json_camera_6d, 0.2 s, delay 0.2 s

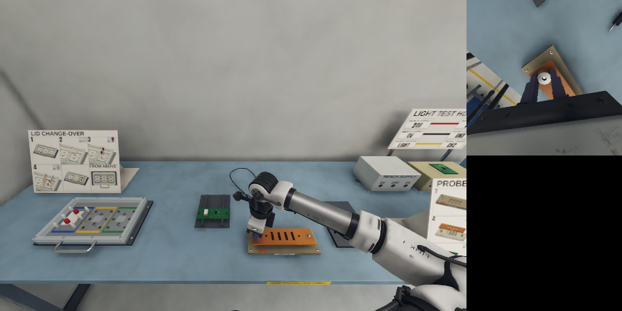R 83 269 574, 0 82 57, 39 -52 76, 24. Base. Camera 609, 0 -82 -57
{"arm": {"position": [0.083, 0.269, 0.574], "rotation": [-0.922, -0.218, 0.319, 0.386, -0.522, 0.760], "gripper": 0.024}, "base": [0.000, 0.000, 0.000]}

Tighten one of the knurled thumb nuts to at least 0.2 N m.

{"arm": {"position": [0.084, 0.269, 0.574], "rotation": [-0.924, -0.216, 0.316, 0.383, -0.523, 0.761], "gripper": 0.035}, "base": [0.000, 0.000, 0.000]}
